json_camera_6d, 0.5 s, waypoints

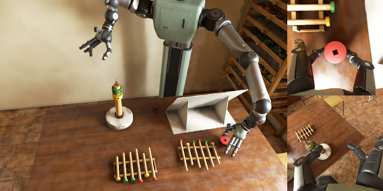R -254 -222 1162, -33 94 -3, -90 -30 30, 65, tips 0 -43 144, 23 103 129, 0 40 146, -23 100 131. L 475 263 1219, -46 64 61, 5 -67 74, 50, tips 0 35 144, 23 -87 141, 0 -33 146, -23 -90 139. Base. Camera 1036, 2 -73 -68
{"right": {"position": [-0.254, -0.222, 1.162], "rotation": [-0.275, -0.128, -0.953, -0.904, -0.303, 0.302], "gripper": 0.065, "thumb": [0.000, -0.043, 0.144], "index": [0.023, 0.103, 0.129], "middle": [0.000, 0.040, 0.146], "ring": [-0.023, 0.100, 0.131]}, "left": {"position": [0.475, 0.263, 1.219], "rotation": [-0.888, -0.369, -0.276, 0.049, -0.672, 0.739], "gripper": 0.050, "thumb": [0.000, 0.035, 0.144], "index": [0.023, -0.087, 0.141], "middle": [0.000, -0.033, 0.146], "ring": [-0.023, -0.090, 0.139]}, "base": [0.000, 0.000, 0.000]}

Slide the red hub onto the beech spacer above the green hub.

{"right": {"position": [-0.255, -0.222, 1.162], "rotation": [-0.279, -0.123, -0.952, -0.900, -0.313, 0.304], "gripper": 0.066, "thumb": [0.000, -0.043, 0.144], "index": [0.023, 0.103, 0.129], "middle": [0.000, 0.041, 0.146], "ring": [-0.023, 0.103, 0.129]}, "left": {"position": [0.477, 0.231, 1.189], "rotation": [-0.887, -0.369, -0.277, 0.049, -0.672, 0.739], "gripper": 0.036, "thumb": [0.000, 0.006, 0.135], "index": [0.023, -0.089, 0.140], "middle": [0.000, 0.010, 0.128], "ring": [-0.023, -0.080, 0.144]}, "base": [0.000, 0.000, 0.000]}
